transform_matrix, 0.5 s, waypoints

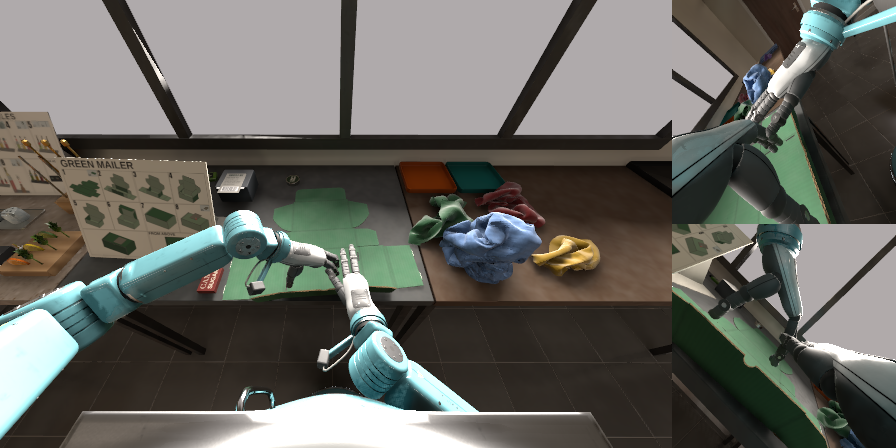R 358 -35 927, 42 2 -91, 91 8 42, 36, tips 64 98 78, 27 144 97, 4 153 102. L 388 59 942, 0 -1 -100, -30 95 -1, 96, tips 16 12 123, 20 -108 123, 4 -107 126. Base. Head 0 49. Camera 118 0 1452, 66 0 -75, 0 -100 0
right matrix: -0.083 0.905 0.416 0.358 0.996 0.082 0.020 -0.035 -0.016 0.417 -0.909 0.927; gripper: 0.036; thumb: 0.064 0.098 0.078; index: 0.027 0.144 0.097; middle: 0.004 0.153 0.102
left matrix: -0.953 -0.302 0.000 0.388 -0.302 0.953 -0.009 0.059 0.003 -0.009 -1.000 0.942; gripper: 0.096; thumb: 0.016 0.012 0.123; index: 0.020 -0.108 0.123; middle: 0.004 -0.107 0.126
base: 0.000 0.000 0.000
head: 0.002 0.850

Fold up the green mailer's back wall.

right matrix: -0.074 0.903 0.423 0.360 0.997 0.068 0.030 -0.036 -0.002 0.424 -0.906 0.930; gripper: 0.027; thumb: 0.046 0.107 0.074; middle: 0.004 0.154 0.102
left matrix: -0.956 -0.295 0.000 0.382 -0.295 0.956 -0.002 0.050 0.001 -0.002 -1.000 0.890; index: 0.022 -0.100 0.126
head: 0.004 0.849
